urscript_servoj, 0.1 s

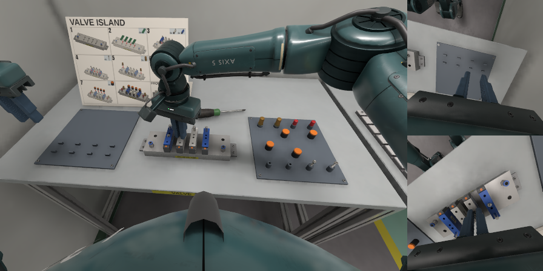R joints 100 1 -104 80 -78 79 -81, 443 66 64, 0 0 -100, 37 93 0, 7. L joints 104 76 -91 102 -84 101 -158, 415 410 155, 0 0 -100, 7 100 0, 24. Torso joints 358. Base. Head 0 48. Camera 108 0 428, 67 0 -74, 0 -100 0
servoj([1.7448, 0.0243, -1.8071, 1.4041, -1.3562, 1.3747, -1.4207]) # right
rq_move(239) # right
servoj([1.8175, 1.3217, -1.5889, 1.7754, -1.4630, 1.7709, -2.7497]) # left
rq_move(199) # left
set_torso([0.358])
set_base([0.000, 0.000, 0.0000])
set_head([-0.0002, 0.8384])

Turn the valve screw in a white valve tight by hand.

servoj([1.7659, 0.0176, -1.8377, 1.3961, -1.3174, 1.3509, -0.9586]) # right
rq_move(255) # right
servoj([1.8182, 1.3210, -1.5885, 1.7736, -1.4625, 1.7719, -2.7506]) # left
